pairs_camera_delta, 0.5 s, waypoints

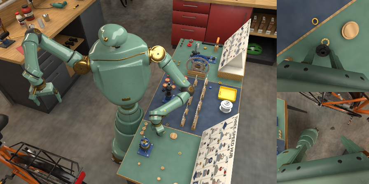R -498 53 1196, 8 68 73, -99 15 -4, 110. L 145 277 1475, 20 63 75, 36 67 -65, 44. Base. Camera 2143, -8 -68 -73

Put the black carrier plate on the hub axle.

R: position x=+0 y=+0 z=+0 | L: position x=-3 y=-10 z=-13 rotation rx=-1.3 ry=-2.8 rz=+2.7 grip=-9 | base forward=+0 left=+0 turn_left=+0.0
